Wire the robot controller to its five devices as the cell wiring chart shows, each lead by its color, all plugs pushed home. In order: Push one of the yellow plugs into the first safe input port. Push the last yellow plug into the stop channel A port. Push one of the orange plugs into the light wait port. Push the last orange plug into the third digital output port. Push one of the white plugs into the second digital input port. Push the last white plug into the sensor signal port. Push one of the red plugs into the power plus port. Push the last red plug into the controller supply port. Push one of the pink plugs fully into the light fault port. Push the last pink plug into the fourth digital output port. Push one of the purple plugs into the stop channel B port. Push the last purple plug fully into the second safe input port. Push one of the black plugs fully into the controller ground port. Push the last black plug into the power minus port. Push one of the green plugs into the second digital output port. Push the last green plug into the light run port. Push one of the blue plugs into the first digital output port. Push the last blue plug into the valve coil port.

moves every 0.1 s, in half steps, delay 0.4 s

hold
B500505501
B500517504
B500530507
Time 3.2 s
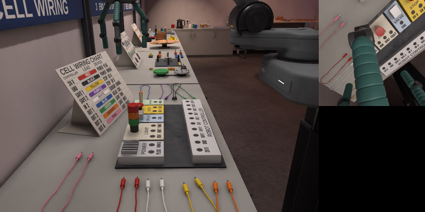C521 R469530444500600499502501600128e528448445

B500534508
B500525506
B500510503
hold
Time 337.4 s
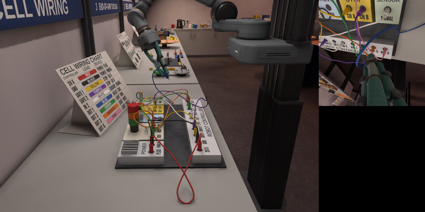C521 R503571532543582463447556564016e514469563

R517500472488468510500
R519500473486468510500
R519500473484468510500
R517500470486468510500
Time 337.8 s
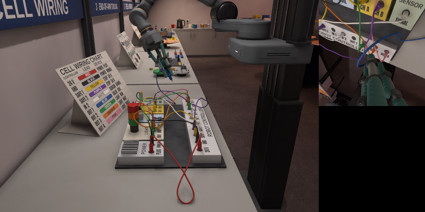C521 R507571527544583467428555543016e516468558

R519500471487468508500
R521502469487468508500
R519504469484468510500
R519508469484468510500
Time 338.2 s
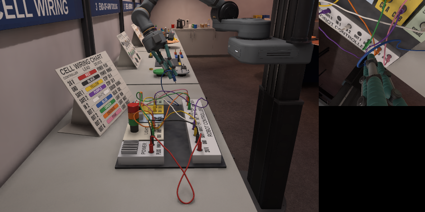C521 R511571520545584470416552517016e518467553

R521510469485468508500
R524516467485468508500
R524522465485468508500
R524536463485470506500
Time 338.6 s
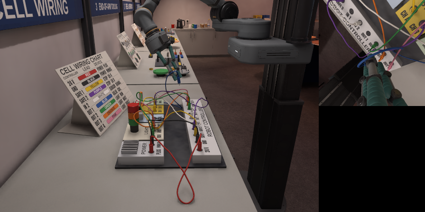C521 R515571513547584472412546490016e520467548

R524550463483472505500
R521560469487482504500
R516562476492494501500
R510550485
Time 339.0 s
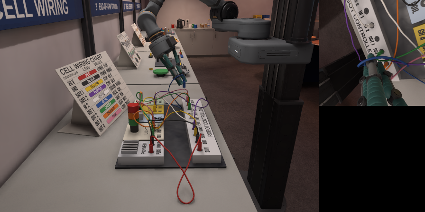C521 R521575506548584474415538463016e520469542

R505534493
R502516498
hold
hold
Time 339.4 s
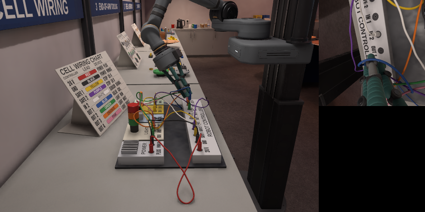C521 R526589499551582474421532448016e516480534

hold
hold
R500514500500500502500
R500528500499500504500
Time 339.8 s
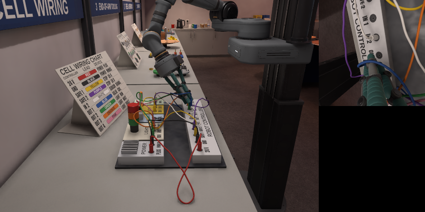C521 R526592498550582473421532448016e516482534

R500524500
R498514500
R498510500
R500510500
